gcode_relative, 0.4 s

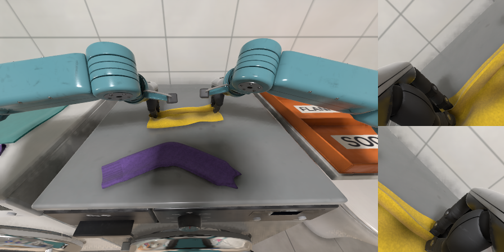R 660 -92 29, 23 1 -97, 97 6 23, 0, tips 16 34 125, 21 49 125, 8 49 125. L 630 111 28, 23 2 -97, -97 -7 -23, 0, tips 15 -34 124, 21 -49 125, 3 -47 123. Base. Head 0 40. Camera 281 0 261, 76 0 -65, 0 -100 0

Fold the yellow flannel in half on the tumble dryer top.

T1 G91 G1 X-0.6 Y-0.3 Z-1.2 A0.0 B0.7 C0.0 S0.0
T2 G91 G1 X-0.3 Y0.0 Z-1.2 A-0.1 B0.9 C0.0 S0.0
